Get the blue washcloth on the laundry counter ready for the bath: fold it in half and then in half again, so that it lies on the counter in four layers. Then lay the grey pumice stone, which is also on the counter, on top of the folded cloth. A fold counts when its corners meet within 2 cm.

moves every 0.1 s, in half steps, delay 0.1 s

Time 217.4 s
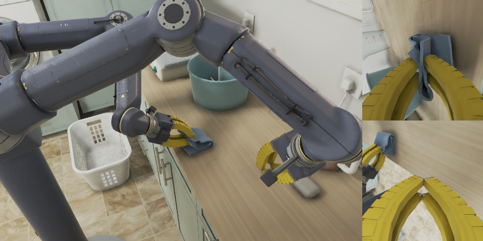C539 R540636365470582548544557430000e494552384 L494672437576558528445581480003e439595495

L500512498494500517500e493522521
L498512498494500517500e494520519
L500512498495500515500e495512515
L500510500493500515500
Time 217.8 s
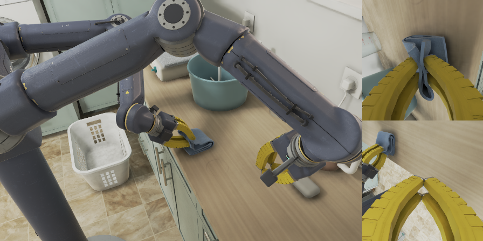C539 R540636365470582548544557430000e494552384 L494674436569568526437574477003e438599498

L500506500496500509500
hold
hold
hold
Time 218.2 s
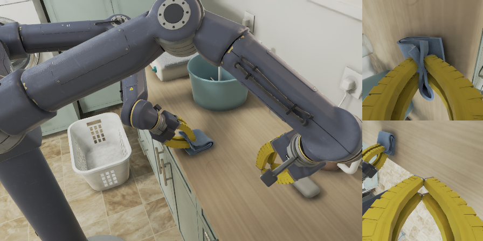C539 R540636365470582548544557430000e494552384 L494676436564573524432568475003e438600500

hold
hold
hold
hold
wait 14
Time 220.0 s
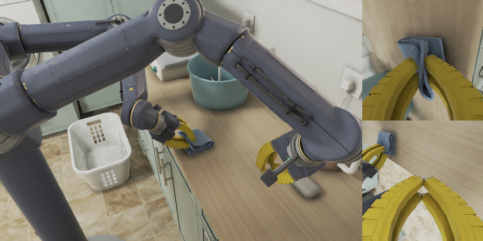C539 R540636365470582548544557430000e494552384 L494676436564573524432568475003e438600500

hold
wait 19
L500498500500500500534
L500494500
L500492500500500502500
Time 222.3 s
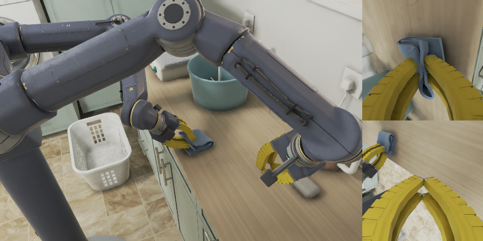C539 R540636365470582548544557430000e494552384 L494676436564573524432568475003e438599500

L498490500497500503500
L496490499497500505500
L495492497496500507500
L493494496498500508500
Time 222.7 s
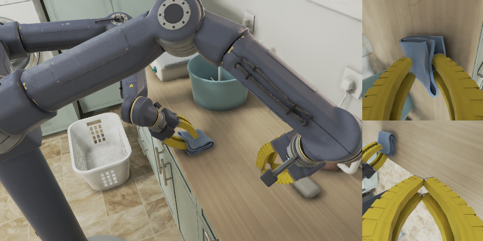C539 R540636365470582548544557430000e494552384 L493674436562575523430566474035e438598501

L487494495498500508500
L481494494496500507500
L477492493496500507500
L472484489498500508500
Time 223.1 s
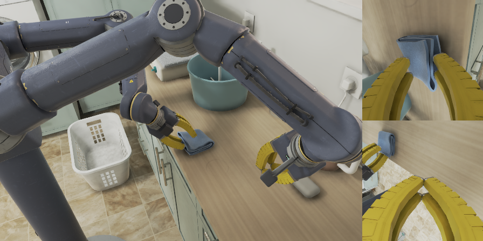C539 R540636365470582548544557430000e494552384 L491672435558579521426562473037e438596501

L466474488498500508500
L465460492496500509500
L465450500495500513500
L468440505495500515500
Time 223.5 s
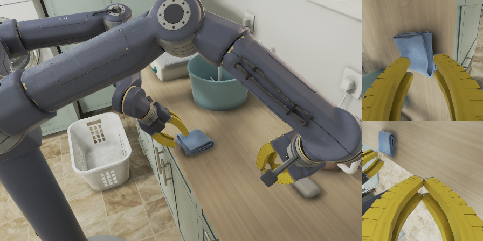C539 R540636365470582548544557430000e494552384 L483667433553582519423557471037e438590502

L470438507496500516500
L482460506498498510500
hold
R502500500 L500500500
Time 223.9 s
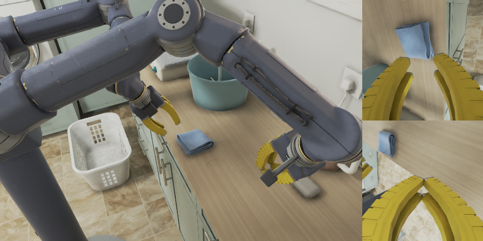C539 R540636365470582548544557430000e494552384 L477655434546587517418549470037e436579506

hold
L504500499500500502540
L518506492497498505540
L532512485495496511540
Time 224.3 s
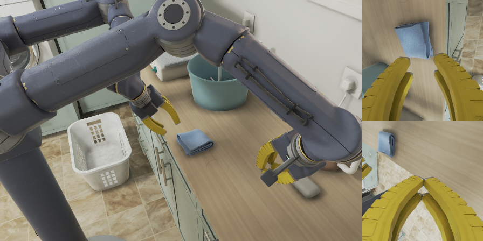C539 R540636365470582548544557430000e494552384 L478655434545588517418548469037e436579505

L541512481495494513540
L541512481493494513540
L539512480493494513540
L541512483493494513531
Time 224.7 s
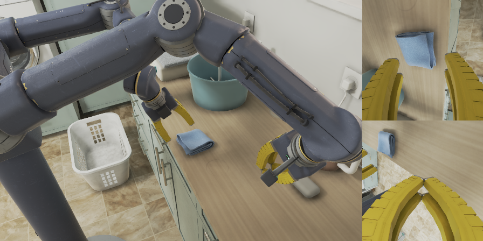C539 R540636365470583548544556430000e494552384 L486658430535592515415538464079e438583501

L539514482493496513500
L536518486495496513500
L531520491495496511500
L526524494496496507500
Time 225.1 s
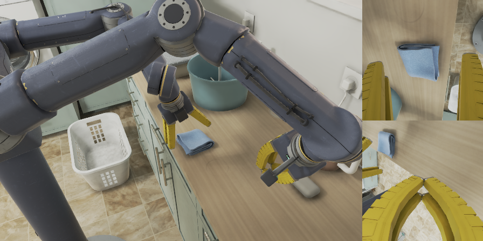C539 R540636365470583548544556430000e494552384 L494661426524596512413527459110e440588494

L523528499497498505500
L518532502497500505500
L516532504495500505500
L513534505495500505500
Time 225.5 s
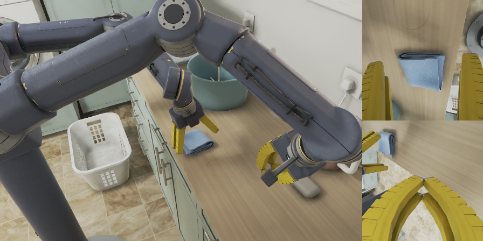C539 R540636365470583548544556430000e494552384 L500667426518598510412520457110e440595490

L515534505497500505500
L513532505497500505500
L508520502
hold
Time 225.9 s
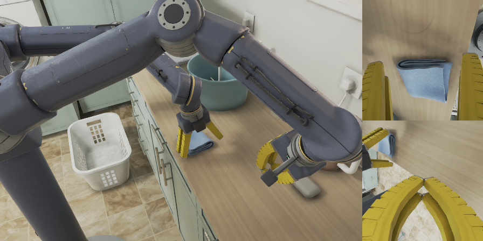C539 R540636365470583548544556430000e494552384 L503674427513599507411515456110e440602488

hold
hold
L502506502
L502514500
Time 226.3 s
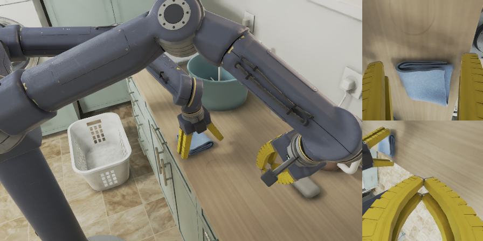C539 R540636365470582548544557430000e494552384 L503675427513599506411515456110e440602488

L502518500
L502516500
L500510500
hold
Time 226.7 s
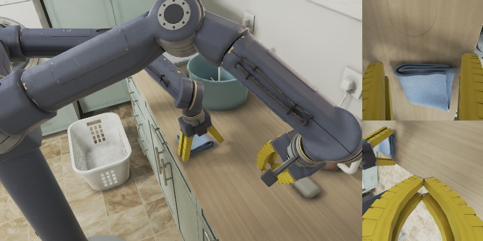C539 R540636365470582548544557430000e494552384 L503679427513599506411515456110e440605488

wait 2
L500500500500500500481
hold
L502498500
hold
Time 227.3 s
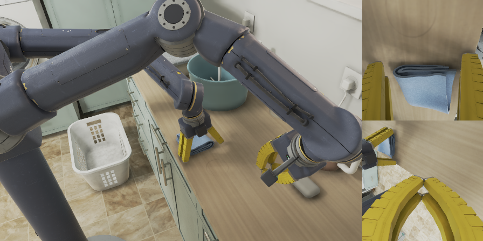C539 R540636365470582548544557430000e494552384 L503679427513599506411515456110e440605488

L500500500
hold
hold
hold
